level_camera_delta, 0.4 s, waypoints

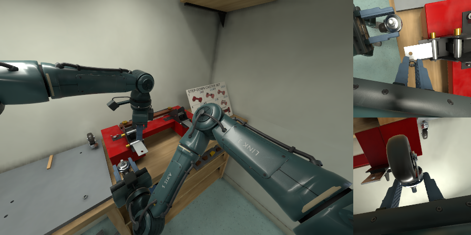R -195 373 280, -61 0 79, -79 0 -61, 43. L -145 297 359, -18 98 -5, -25 0 97, 14. Base. Head -15 31. Camera 521, 0 52 86, 100 0 0

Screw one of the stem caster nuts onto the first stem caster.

R518547521500502500491 L500544498500500500486
